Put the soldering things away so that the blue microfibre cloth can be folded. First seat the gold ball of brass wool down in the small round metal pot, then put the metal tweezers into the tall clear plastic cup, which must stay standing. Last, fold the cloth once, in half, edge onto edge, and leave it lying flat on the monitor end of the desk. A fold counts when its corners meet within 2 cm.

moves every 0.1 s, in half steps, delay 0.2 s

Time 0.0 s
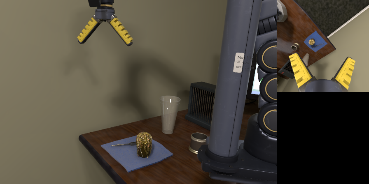C516 R480513408500600500402500520088e521450384

hold
R506512504500502500500
R515528511500504500500
R526548518500508500500
R534566525500512500496
R542578529500514500500
R545580530500514500500
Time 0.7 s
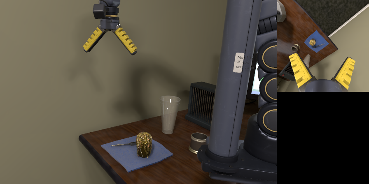C516 R484521411501600500403501524085e522451386

R545582530500514500500
R543582531500514500496
R543580531502514502500
R543580531502514502497
R543582531500514500500
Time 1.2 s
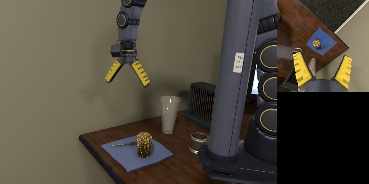C516 R497545420500600500408500538081e524461396

R540584529500514500497
R538588525500514500500
R534588523500512500500
R526574518500510500500
R517556513502508500500
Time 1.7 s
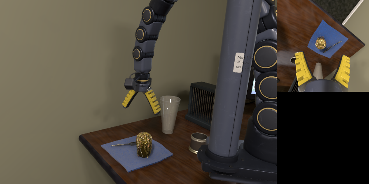C516 R507566427500600500413500549077e524472406

R509534507
R502514502500500500497
hold
R500498500
hold
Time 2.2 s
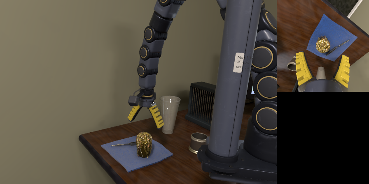C516 R510577429500600500415500552075e523481413

hold
R500504500
R500518500
R500532500500500500495
R500542498
R500548498500500500495
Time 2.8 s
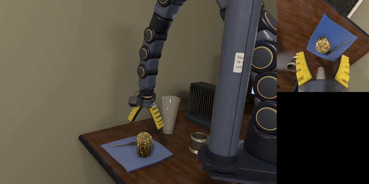C516 R510579429500600500415500552074e522484415

R500544500
R500536500
R500520500
hold
hold
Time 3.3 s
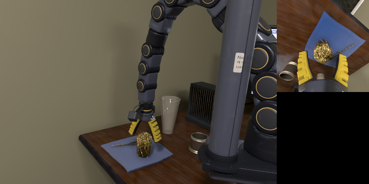C516 R510589429500600500415500552068e519492418

R500500500500500500471
hold
hold
hold
hold
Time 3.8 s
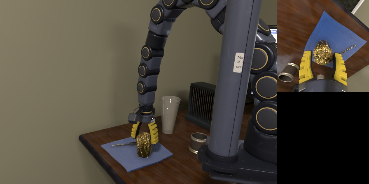C516 R510590429500600500415500552045e519493418

hold
R500500500500500500494
hold
hold
hold
hold
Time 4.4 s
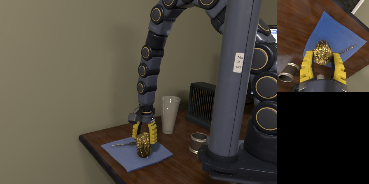C516 R510590429500600500415500552044e519493418

R508476501
R518452505500502500500
R543438511500508500500
R570438516500512500500
R590450523500516500500
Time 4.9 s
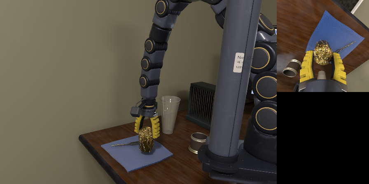C516 R513584430500600500415500553044e522488417

R599466528500520500500
R607478527500522498500
R609486527500522498500e594486520
R609496527500520498500
R602502526500514500500
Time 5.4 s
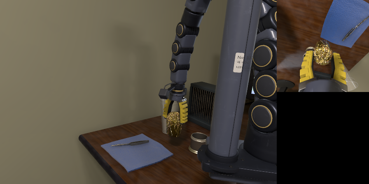C516 R539573436500600500426500567044e543477419

R584508521500510500500
R559508515500508500500
R531506510
hold
R500500500
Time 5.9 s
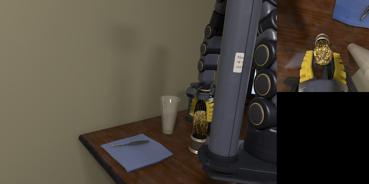C516 R561574442499600500434500575044e564478425

hold
R500502500
R500514500
R498526498
R498540498
R500546500
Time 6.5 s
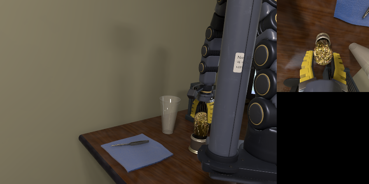C516 R561576442500600500434500575044e565479426

R500546500
R500542502
R500534500
R500526500
R500514500
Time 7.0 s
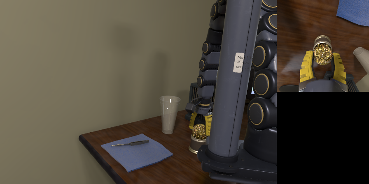C516 R561588442500600500434500575044e563489432

hold
hold
R500502500500500498518
hold
hold
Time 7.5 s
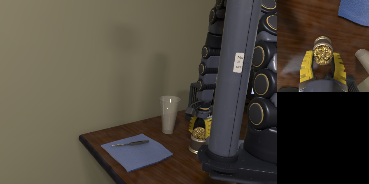C516 R561590442500600500434500575045e563492433

hold
hold
hold
R500478500
R496454500500500502493
R478440504496504506500
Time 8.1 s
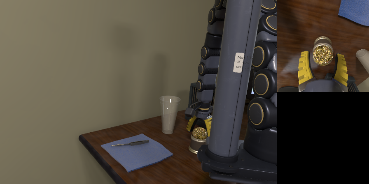C516 R561591442500600500434501575062e562492433

R454440506493508513487
R427460510489512519500
R409488511484516523488
R401504514482518528500
R399514514484518529491
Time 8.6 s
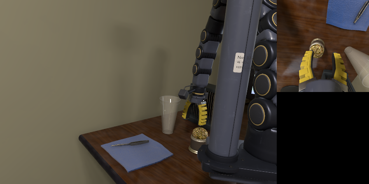C516 R551578443492600496438498578048e563481429

R403524514484518527500
R405536512482518528493
R411546513484518527500
R419552511486518527495
R437546509490514521500
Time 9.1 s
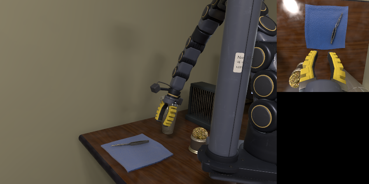C516 R525582447466593483453498588027e558492437

R456536504491510515500
R476518504497506508500
hold
hold
hold
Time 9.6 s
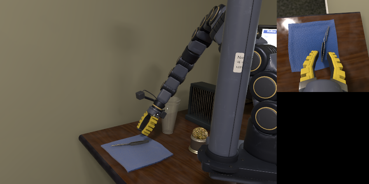C516 R510592448450584480463500593023e553508441

R500518500500500500497
R500534500
R500540500
R500536502
R500532502
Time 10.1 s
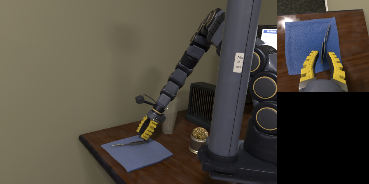C516 R510597448450584480463500593022e552511441

R500528500
R500516500
R498504498500500502496
R500502498500500500490
R500502498500500500490
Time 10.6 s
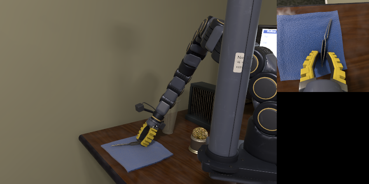C516 R510603449450584480463500593022e550518441

R500502500500500500492
R500502500500500500493
hold
hold
hold
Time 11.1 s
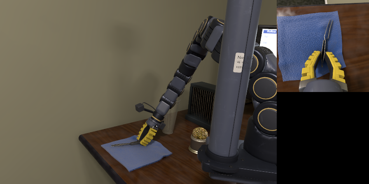C516 R510603449449584480463500593008e550518441

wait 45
R500484498
R500468498
R500460500500500500490
R502462502
R502476502
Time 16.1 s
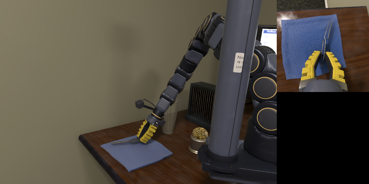C516 R510599448449584480463500593008e551515441

hold
hold
hold
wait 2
R500476500
R500450500e513462491
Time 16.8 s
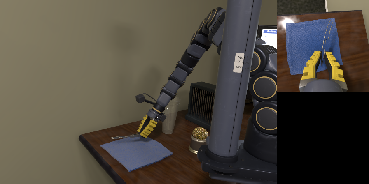C516 R510595449449584480463500593004e553510441

R504426504504496496500
R509414507509492489500
R517408515520484480500
R522412522530474471500
R524416524531472467500
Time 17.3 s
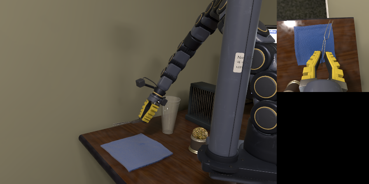C516 R511578450455587483459497591004e554497438

R524416524533472467500
R526418526533470467500
R527422530533470467500
R531432534533472467500
R537440537535472467500
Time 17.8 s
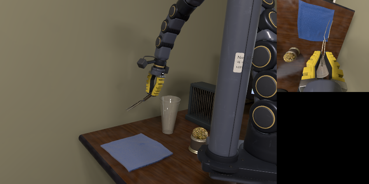C516 R518555457484599504434486574004e545473426

R537454537535472467500
R535468537533472467500
R535478539533472467500
R539482539533472467500
R541486541535472467500
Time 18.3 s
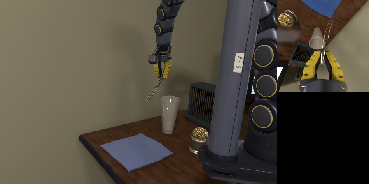C516 R527542467509593535413490549004e537464414

R542490543534472469500
R533496535526478476500
R524498526519484482500
R513498515511492489500
hold
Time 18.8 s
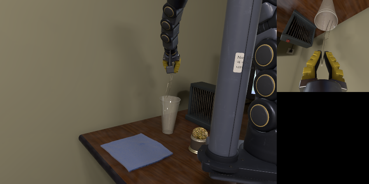C516 R537540477519576562403504526004e531469408

hold
hold
R498522500
R496548502
R498576502
R500592502
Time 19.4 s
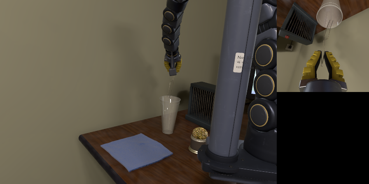C516 R538543478521573565403506524004e528475409

R500592500
R500580500
R500558500
R500544500
R500534500
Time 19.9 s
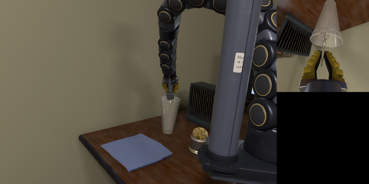C516 R538563479521573565403506524004e522491412

R500528500
R500518500
hold
hold
hold
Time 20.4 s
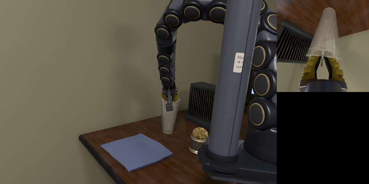C516 R538572479520573565403506524004e521499413

R500500500500500500510
hold
hold
hold
R500488498
R497466492
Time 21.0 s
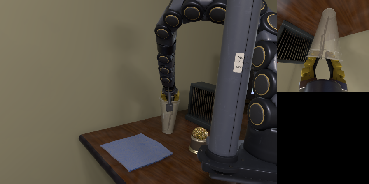C516 R538572479520573565403506524012e521500413

R495450486
R495446486
R497460490
R500482494
hold
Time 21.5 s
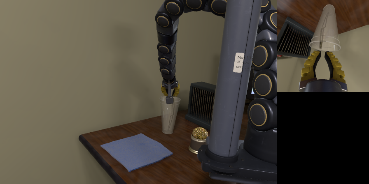C516 R537563476520573565403506524012e521491410

hold
hold
R485500487494492500500
R467500469484482499503
R448500450474474498500
R437500437468468497505
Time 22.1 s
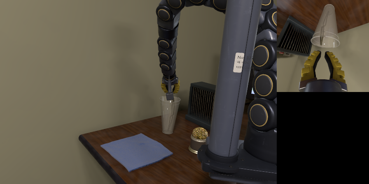C516 R536561475519574564403506522012e521488409

R432504431463464495500
R430510429461462495500
R430518433462462497500e522480526
R435526437466464497500e512498529
R439538439472472496500
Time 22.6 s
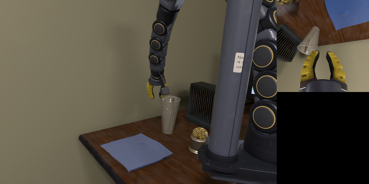C516 R520562458506590544401511490021e525476410

R439550439476478498503
R443560440480480498500
R445566444482482497500
R448566448482482499500
R448570450482482499500
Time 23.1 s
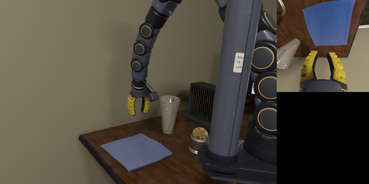C516 R503573442500598521408508463025e521481414

R448568452484482499500
R452566452484484499500
R461552461486486499500
R474538474490490499500
R487518485
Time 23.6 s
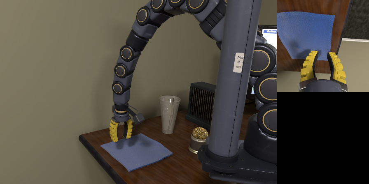C516 R488593427500600503415502447025e507499415

hold
R500500500
hold
R500502500
R496512496500498500500
R492524495500496500500
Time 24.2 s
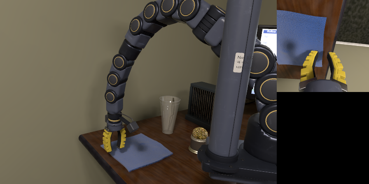C516 R486596424500600500417500444025e505501415

R492530495
R492528497500498502500
R494524498500498502500
R498520500500498500494
R500512500
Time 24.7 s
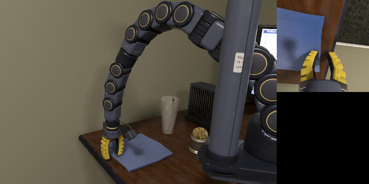C516 R484603423500600500419500442025e502507414

R502508500500500500490
R500506498
R500506498498500500492
hold
R502506498500500500489
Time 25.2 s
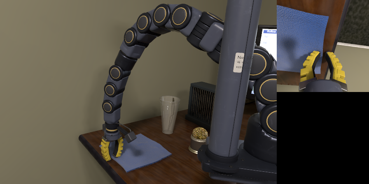C516 R484604424500600500419500442010e501509414

hold
hold
hold
hold
hold
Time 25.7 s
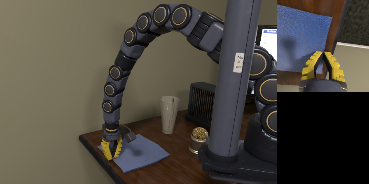C516 R484604423500600501419500442000e501508414

R517490509
R534476519
R547468534
R558468543
R566480547
R570494546
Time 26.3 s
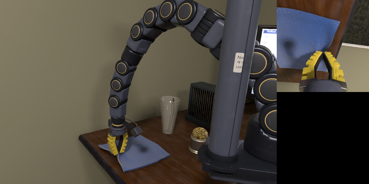C516 R490600427500600500419500442000e507504418

R570502548
R568508549
R562512545
R553512540
R545512532
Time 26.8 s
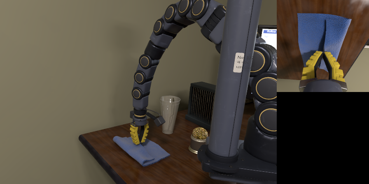C516 R508598440500600500419500442000e524502429

R538512527
R523508516
hold
hold
hold
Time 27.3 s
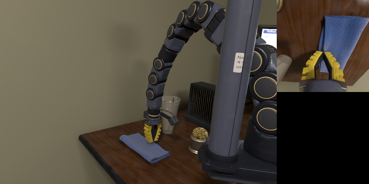C516 R519601448500600500419500442000e533505435

hold
R500502500500500500520
hold
hold
hold
R504488502
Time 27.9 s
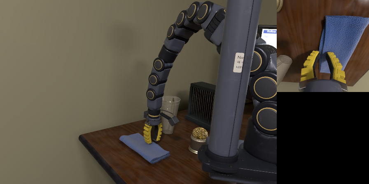C516 R519601448500600500419500442021e533505436

R510468505
R514446501500500500516
R515426491
R514410481500500500531
R518404470
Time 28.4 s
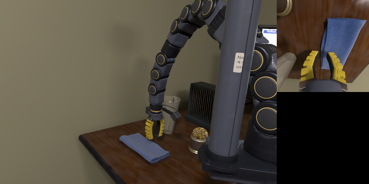C516 R521593448500600500419500442037e538496433

R516412471498500500514
R510430479
R507458485
R504482494e513490493
hold
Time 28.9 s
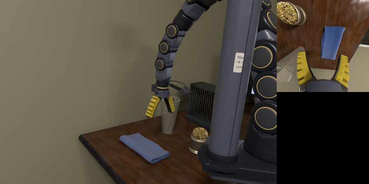C516 R524572443500600500419500442071e545480425

hold
hold
hold
hold
hold
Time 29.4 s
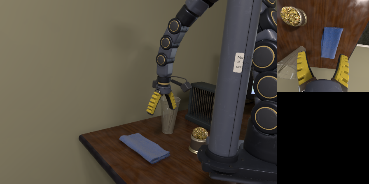C516 R525570442500600500419500442071e546479424

hold
hold
hold
hold
hold
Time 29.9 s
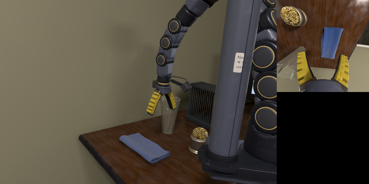C516 R525570442500600500419500442071e546479424

done
